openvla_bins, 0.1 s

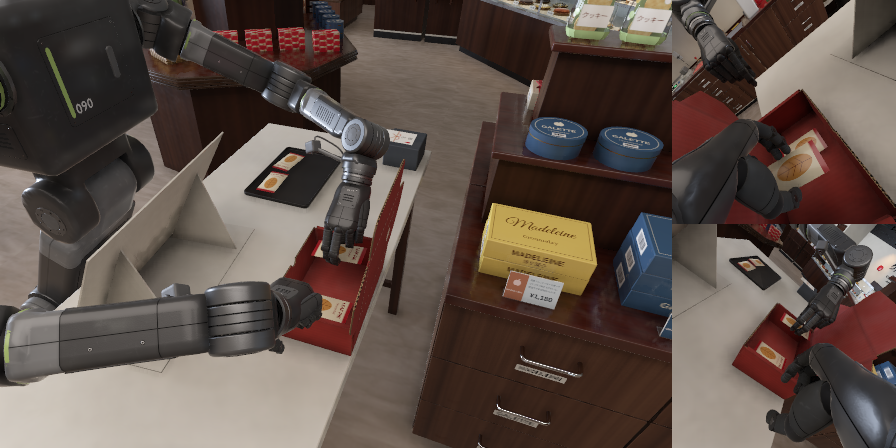R -77 165 643, 3 72 70, 31 -67 67, 25, tips 15 19 124, 15 74 125, 6 44 75, -10 40 66, -22 39 60. L 4 49 838, -2 78 63, 32 -59 74, 44, tips 15 -18 124, 23 -77 125, 6 -77 125, -10 -42 56, -22 -42 51. Base. Camera 1470, 1 -78 -62

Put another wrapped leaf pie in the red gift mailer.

128 128 128 128 128 128 67 128 128 128 128 128 128 128 128 128 128 128 128 128 128 128 128 128 128 128 128 128 79 128 128 128 128 128 128 128 128 128 128 128 128 128 128 128 128 128 128
